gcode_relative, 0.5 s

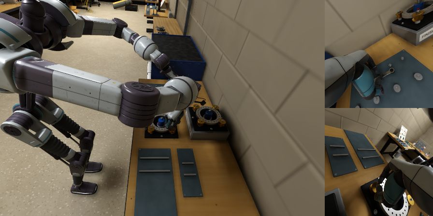R 694 -95 861, 0 -1 -100, -82 -58 1, 0, tips 24 43 134, 28 70 136, 9 56 79. L 742 287 835, -4 -8 -100, -100 2 4, 8, tips 24 -39 133, 26 -79 135, 8 -55 92. Base. Camera 548 -707 1554, 9 74 -66, 100 -5 8

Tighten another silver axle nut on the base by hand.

T1 G91 G1 X0.0 Y0.0 Z0.0 A0.0 B0.0 C0.0 S0.2
T2 G91 G1 X-67.5 Y-115.9 Z25.3 A4.8 B-8.8 C-33.9 S7.0
T2 M100 (index) 0.1 1.1 0.1
T2 M100 (middle) -0.2 0.1 1.0
